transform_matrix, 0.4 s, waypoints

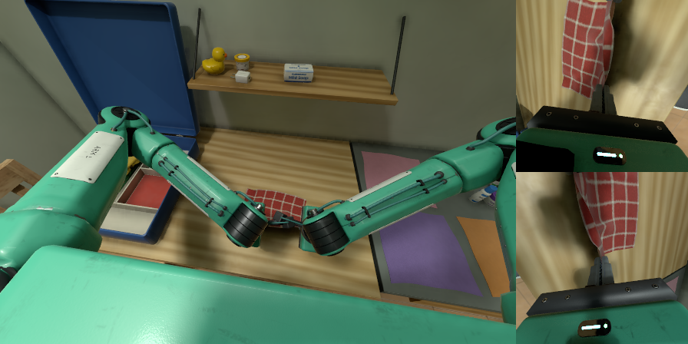R 384 -91 75, 43 5 -90, 90 0 43, 2. L 373 49 75, 42 -5 -91, -91 0 -42, 2. Base. Head 9 52. Camera 130 11 647, 61 9 -79, 15 -99 0
right matrix: -0.019 0.904 0.428 0.384 0.999 -0.005 0.054 -0.091 0.051 0.429 -0.902 0.075; gripper: 0.002
left matrix: -0.024 -0.907 0.421 0.373 -0.999 0.001 -0.055 0.049 0.049 -0.421 -0.906 0.075; gripper: 0.002
base: 0.000 0.000 0.000
head: 0.152 0.899

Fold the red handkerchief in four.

right matrix: -0.005 0.834 0.552 0.395 0.999 -0.022 0.042 -0.091 0.048 0.552 -0.832 0.080; gripper: 0.000
left matrix: -0.051 -0.836 0.546 0.392 -0.997 0.016 -0.069 0.048 0.049 -0.548 -0.835 0.081; gripper: 0.000
head: 0.149 0.899
